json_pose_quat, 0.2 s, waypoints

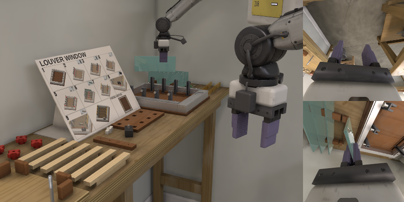R 291 -705 163, 0 0 -100, 12 99 0, 4. L 266 401 200, 0 1 -100, -57 82 1, 52. Base. Camera 527 1003 453, -10 -95 -28, -99 10 0
{"right": {"position": [0.291, -0.705, 0.163], "rotation": [0.000, 0.061, 0.998, 0.000], "gripper": 0.004}, "left": {"position": [0.266, 0.401, 0.200], "rotation": [0.002, -0.301, 0.953, 0.004], "gripper": 0.052}, "base": [0.000, 0.000, 0.000]}

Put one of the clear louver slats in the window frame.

{"right": {"position": [0.302, -0.695, 0.164], "rotation": [0.000, -0.004, 1.000, 0.000], "gripper": 0.002}, "left": {"position": [0.266, 0.400, 0.200]}}
